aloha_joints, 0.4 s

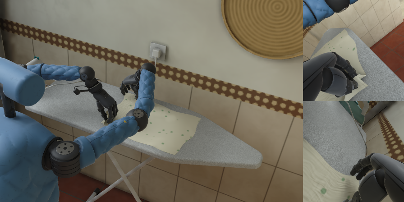R joints 107 27 -75 51 108 -74 -62, 741 -188 911, 21 -2 -98, 18 98 2, 57, tips 17 10 123, 27 83 125, 6 84 125, -16 84 121. L joints 111 -1 -85 74 104 -61 -17, 526 -168 896, 0 0 -100, 0 100 0, 0, tips 17 -50 121, 25 -67 123, 6 -61 125, -14 -60 121. Torso joints 176. Camera -645 -861 1930, 77 31 -56, 42 -91 7
[1.941, -0.015, -1.478, 1.294, 1.822, -1.058, -0.291, 0.00, 0.017, -0.050, 0.121, 0.025, -0.067, 0.123, 0.006, -0.061, 0.125, -0.014, -0.060, 0.121, 1.876, 0.480, -1.310, 0.889, 1.880, -1.288, -1.075, 0.60, 0.017, 0.010, 0.123, 0.027, 0.083, 0.125, 0.006, 0.084, 0.125, -0.016, 0.084, 0.121, 0.176]

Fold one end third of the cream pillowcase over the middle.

[1.938, -0.017, -1.480, 1.292, 1.823, -1.058, -0.292, 0.00, 0.025, -0.088, 0.094, 0.024, -0.046, 0.116, 0.006, -0.044, 0.117, -0.014, -0.060, 0.121, 1.850, 0.486, -1.304, 0.906, 1.876, -1.265, -1.078, 0.60, 0.017, 0.009, 0.123, 0.027, 0.083, 0.125, 0.006, 0.083, 0.125, -0.016, 0.084, 0.121, 0.176]
